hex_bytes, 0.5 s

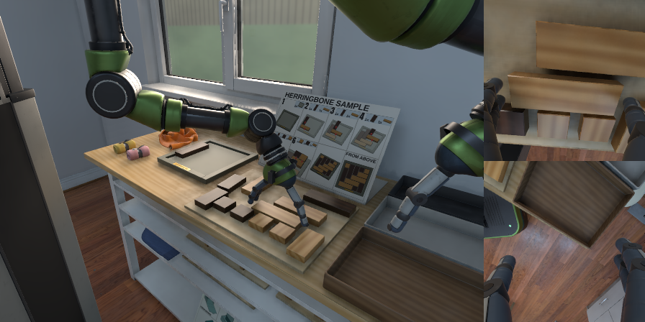R 296 261 343, 0 100 0, 100 0 -6, 126, tips 0 -75 146, 12 74 147, -12 74 147. L 92 455 667, -1 100 1, 75 1 -66, 126, tips 0 85 140, 12 -83 141, -12 -83 141. Base. Camera 1269, 0 42 91, 100 1 0

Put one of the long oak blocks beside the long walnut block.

8008008008008008000008008008008008008008008008008047FC82A800800800000800800800800800800800800800800800800
